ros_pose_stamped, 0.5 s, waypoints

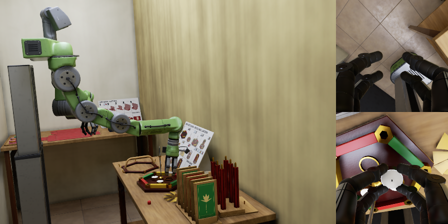R 565 -122 76, -16 3 -99, -22 -97 1, 11, tips 19 -13 146, 18 15 146, -18 14 146, -18 -13 146. L 223 592 200, -1 0 -100, 71 -71 0, 30, tips 18 23 147, 18 -23 147, -18 -23 147, -18 23 147. Base. Camera 54 -1760 642, 30 94 -14, 95 -31 -6
right_pose: {position: {x: 0.5652, y: -0.1217, z: 0.0759}, orientation: {x: -0.990, y: 0.113, z: 0.084, w: 0.005}}
right_gripper: {position: 0.0114}
right_thumb: {thumb_x: 0.0193, thumb_y: -0.0128, thumb_z: 0.1460}
right_index: {index_x: 0.0184, index_y: 0.0145, index_z: 0.1459}
right_middle: {middle_x: -0.0184, middle_y: 0.0138, middle_z: 0.1457}
right_ring: {ring_x: -0.0184, ring_y: -0.0134, ring_z: 0.1459}
left_pose: {position: {x: 0.2232, y: 0.5919, z: 0.2003}, orientation: {x: 0.924, y: 0.382, z: -0.003, w: 0.000}}
left_gripper: {position: 0.0300}
left_thumb: {thumb_x: 0.0184, thumb_y: 0.0231, thumb_z: 0.1469}
left_index: {index_x: 0.0184, index_y: -0.0228, index_z: 0.1466}
left_middle: {middle_x: -0.0184, middle_y: -0.0228, middle_z: 0.1466}
left_ring: {ring_x: -0.0184, ring_y: 0.0228, ring_z: 0.1466}
base: {forward: 0.0000, left: 0.0000, turn_left: 0.000}

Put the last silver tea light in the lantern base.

right_pose: {position: {x: 0.5761, y: -0.0736, z: 0.0534}, orientation: {x: -0.995, y: -0.033, z: 0.098, w: -0.003}}
right_gripper: {position: 0.0000}
right_thumb: {thumb_x: 0.0180, thumb_y: -0.0061, thumb_z: 0.1434}
right_index: {index_x: 0.0194, index_y: 0.0035, index_z: 0.1419}
right_middle: {middle_x: -0.0179, middle_y: 0.0034, middle_z: 0.1418}
right_ring: {ring_x: -0.0174, ring_y: -0.0034, ring_z: 0.1419}
left_pose: {position: {x: 0.2231, y: 0.5920, z: 0.2002}, orientation: {x: 0.924, y: 0.382, z: -0.003, w: 0.001}}
left_gripper: {position: 0.0301}
left_thumb: {thumb_x: 0.0184, thumb_y: 0.0230, thumb_z: 0.1471}
left_index: {index_x: 0.0184, index_y: -0.0232, index_z: 0.1463}
left_middle: {middle_x: -0.0184, middle_y: -0.0232, middle_z: 0.1463}
left_ring: {ring_x: -0.0184, ring_y: 0.0232, ring_z: 0.1463}
base: {forward: -0.0001, left: 0.0001, turn_left: 0.000}
